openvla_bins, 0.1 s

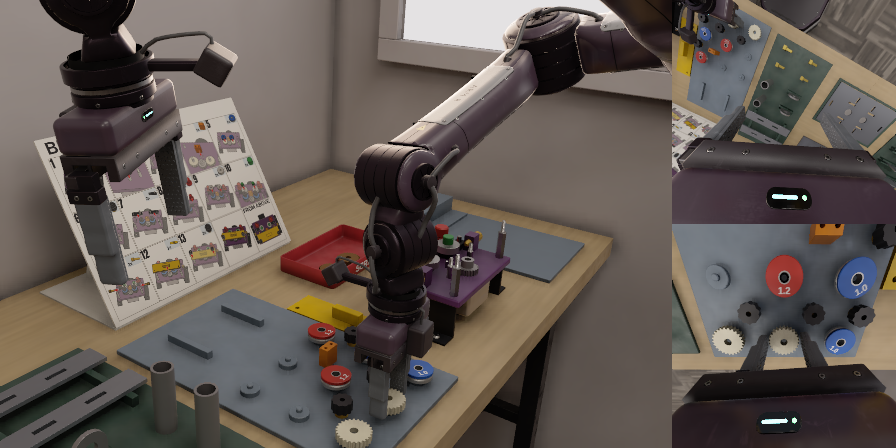R 65 214 859, -3 92 38, 49 -32 81, 47. L -163 8 596, 8 88 46, -23 47 -86, 110. Base. Camera 541, 3 -93 -38

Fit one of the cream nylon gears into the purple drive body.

128 128 128 128 128 128 76 128 128 128 128 128 128 255 128 128 128
